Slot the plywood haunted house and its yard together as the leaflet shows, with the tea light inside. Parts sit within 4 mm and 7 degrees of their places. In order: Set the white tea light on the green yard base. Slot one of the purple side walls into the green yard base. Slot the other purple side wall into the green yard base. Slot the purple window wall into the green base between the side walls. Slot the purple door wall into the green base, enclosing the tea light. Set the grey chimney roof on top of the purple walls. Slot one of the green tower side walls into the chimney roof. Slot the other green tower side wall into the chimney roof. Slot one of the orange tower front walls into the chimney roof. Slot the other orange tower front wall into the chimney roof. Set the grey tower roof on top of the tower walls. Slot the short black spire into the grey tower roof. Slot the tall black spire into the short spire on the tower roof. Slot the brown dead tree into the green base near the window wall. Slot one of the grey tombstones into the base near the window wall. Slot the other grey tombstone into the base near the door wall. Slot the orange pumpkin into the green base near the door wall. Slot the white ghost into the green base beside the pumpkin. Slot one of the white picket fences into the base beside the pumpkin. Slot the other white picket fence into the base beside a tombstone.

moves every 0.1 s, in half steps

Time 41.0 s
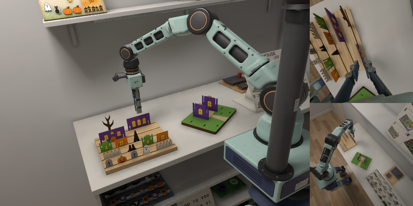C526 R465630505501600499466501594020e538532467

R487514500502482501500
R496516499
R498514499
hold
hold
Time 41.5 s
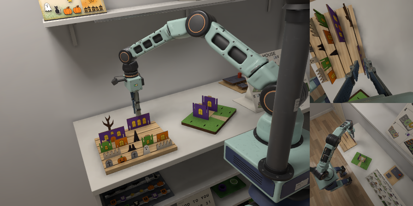C526 R464633505501600500461500592020e537534468

R502500501500498500500
hold
R500500500500500500500
hold
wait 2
R500516500
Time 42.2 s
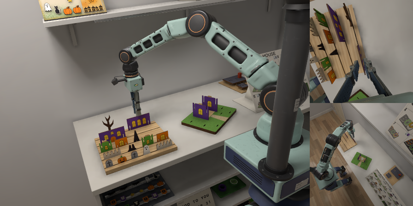C526 R464633505501600500460500592020e537534468

R500534500
R500542500
R500538500500502500480
R503524500
R500512500
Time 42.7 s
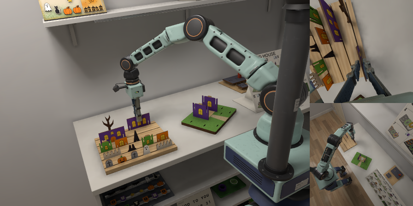C526 R464642505501600500461501592007e535537469

hold
R500502500
hold
hold
R500486500
